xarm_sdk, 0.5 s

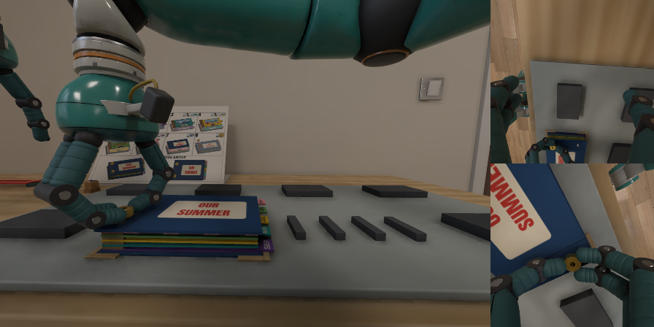R 376 143 38, 0 0 -100, -90 43 0, 8, tips 0 -15 129, 12 12 130, -12 9 129. L 416 361 143, -1 0 -100, 100 1 -1, 124, tips 0 71 146, 12 -70 147, -12 -70 146. Base. Head 1 6. Camera 188 2 120, 99 2 -10, 2 -100 0
right.set_servo_cartesian([376.4, 143.1, 38.1, 180.0, 0.0, -115.5])
right.set_gripper_position(53)
right.move_thumb(0.0, -14.5, 129.2)
right.move_index(11.5, 11.9, 130.1)
right.move_middle(-11.5, 8.9, 128.8)
left.set_servo_cartesian([416.1, 360.7, 142.7, -179.7, -0.2, 90.4])
left.set_gripper_position(837)
left.move_thumb(0.0, 71.2, 145.8)
left.move_index(11.5, -70.2, 146.7)
left.move_middle(-11.5, -69.8, 146.2)
base.move(0.0, 0.0, 0.0)
head.move(1.2, 5.8)

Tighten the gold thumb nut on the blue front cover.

right.set_servo_cartesian([375.2, 142.8, 38.1, 180.1, 0.1, -178.9])
right.set_gripper_position(0)
right.move_thumb(0.0, -10.3, 126.9)
right.move_index(11.5, 8.9, 128.4)
right.move_middle(-11.5, 8.5, 128.5)
left.set_servo_cartesian([415.6, 360.9, 143.2, -179.7, -0.2, 90.4])
left.set_gripper_position(833)
left.move_thumb(0.0, 71.5, 145.9)
left.move_index(11.5, -69.6, 146.3)
left.move_middle(-11.5, -69.9, 146.1)
base.move(0.0, -0.2, 0.0)
head.move(1.3, 5.8)
